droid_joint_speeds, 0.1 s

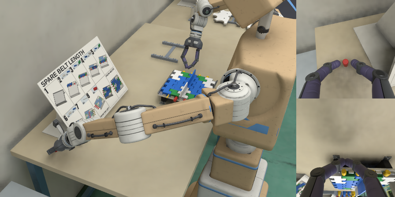R joints 103 63 -121 95 -52 29 -54, 374 -332 922, -1 50 -87, -100 -2 0, 0, tips 0 -7 146, 0 4 147. L joints 85 43 -122 60 -12 3 -163, 638 403 890, 69 -15 -71, -22 -98 0, 21, tips 0 19 146, 0 -19 147. Torso joints 533. Base. Camera -89 1051 1830, 35 -71 -61, -89 -45 0

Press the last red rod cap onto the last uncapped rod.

[0.00, 0.00, 0.00, 0.00, 0.00, 0.00, 0.00, 1.00, 0.000, 0.000, 0.000, 0.000, 0.000, 0.000, -0.08, -0.07, 0.01, -0.13, 0.04, 0.04, 0.01, 0.83, 0.000, 0.000, 0.000, 0.000, 0.000, 0.000, 0.000, 0.000, 0.000, 0.00]
